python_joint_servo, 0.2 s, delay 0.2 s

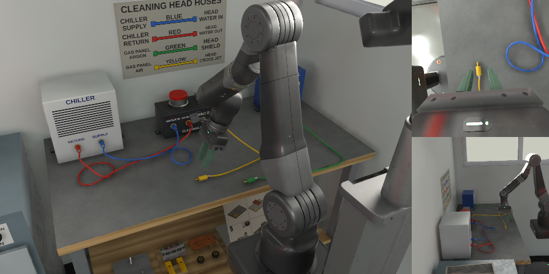R joints -7 27 103 29 50 -99, 443 75 77, 2 37 -93, 100 -4 0, 34. Torso joints 450. Base. Camera -444 474 802, 76 -35 -54, -42 -91 0
arm.servo_j([-0.129, 0.469, 1.796, 0.503, 0.872, -1.728])
arm.gripper.move(0.034)
torso.move(0.450)
base.move(0.000, 0.000, 0.000)

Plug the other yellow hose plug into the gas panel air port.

arm.servo_j([-0.143, 0.477, 1.809, 0.506, 0.867, -1.768])
